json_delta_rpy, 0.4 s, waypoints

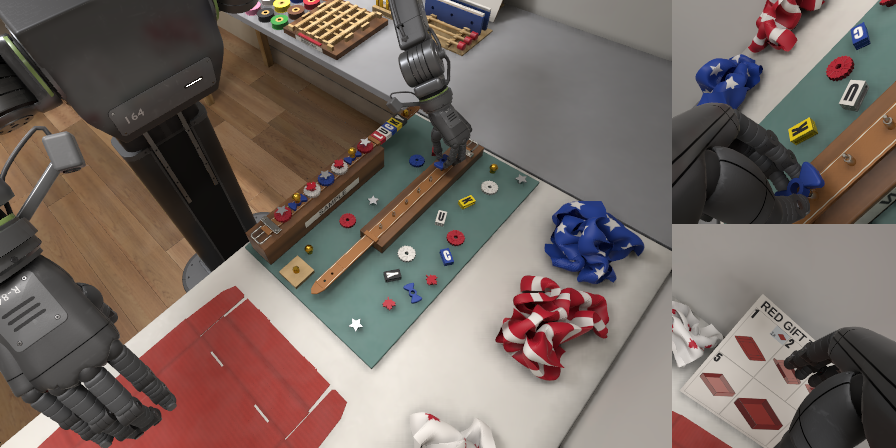R 571 -220 401, 0 0 -100, 100 0 0, 81, tips 13 -10 103, 18 89 104, 3 89 105, -11 90 102, -24 88 86. L 453 383 71, 0 0 -100, -100 3 0, 9, tips 13 -28 104, 20 -49 106, 6 -49 105, -9 -36 47, -18 -35 43. Base. Camera 772 -135 723, -46 31 -83, 67 74 -9

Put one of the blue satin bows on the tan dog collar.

{"right": {"position": {"x": 0.6, "y": 0.2, "z": -0.3}}, "left": {"position": {"x": 0.2, "y": 0.2, "z": -9.0}, "rotation": {"roll": -0.1, "pitch": 0.1, "yaw": 0.5}, "grip": 0.00, "thumb": {"thumb_x": 1.0, "thumb_y": -8.1, "thumb_z": -2.1}, "index": {"index_x": -0.5, "index_y": 4.5, "index_z": -2.1}, "middle": {"middle_x": -0.3, "middle_y": 4.1, "middle_z": -1.5}, "ring": {"ring_x": -0.2, "ring_y": -0.2, "ring_z": -0.2}, "little": {"little_x": 0.3, "little_y": 0.0, "little_z": -0.1}}, "base": {"forward": -0.1, "left": 0.1, "turn_left": 0.0}}
